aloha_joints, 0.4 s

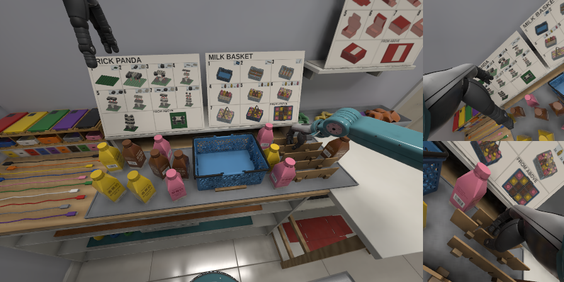R joints 60 75 -59 98 61 -51 31, 542 -446 66, 0 0 -100, 100 -5 0, 18, tips 15 31 124, 21 64 125, 4 64 125. L joints 114 24 -51 86 65 -115 50, 542 148 442, 0 0 -100, -100 0 0, 96, tips 15 12 123, 21 -106 124, 4 -106 125. Torso joints 254. Camera 171 -15 513, 71 -13 -69, -18 -98 0
[1.987, 0.416, -0.898, 1.507, 1.130, -2.011, 0.865, 1.00, 0.015, 0.012, 0.123, 0.021, -0.106, 0.124, 0.004, -0.106, 0.125, 1.048, 1.309, -1.032, 1.704, 1.071, -0.882, 0.542, 0.19, 0.015, 0.031, 0.124, 0.021, 0.064, 0.125, 0.004, 0.064, 0.125, 0.254]

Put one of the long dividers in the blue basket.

[1.987, 0.416, -0.899, 1.507, 1.130, -2.011, 0.865, 1.00, 0.015, 0.012, 0.123, 0.021, -0.106, 0.124, 0.004, -0.106, 0.125, 1.028, 1.309, -1.039, 1.705, 1.053, -0.857, 0.556, 0.20, 0.015, 0.030, 0.125, 0.021, 0.063, 0.125, 0.004, 0.064, 0.125, 0.254]
